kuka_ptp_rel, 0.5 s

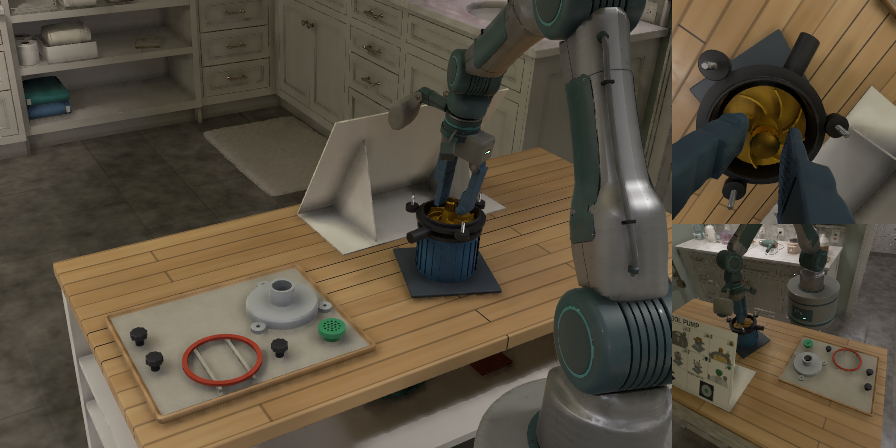R joints 12 26 102 6 46 48, 583 -98 154, 12 6 -99, 90 42 13, 33. Torso joints 185. Camera -511 624 805, 80 -37 -48, -41 -91 2

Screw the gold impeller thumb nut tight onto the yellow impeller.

PTP_REL {A1 0.28, A2 2.39, A3 -4.16, A4 1.16, A5 10.01, A6 -63.02}
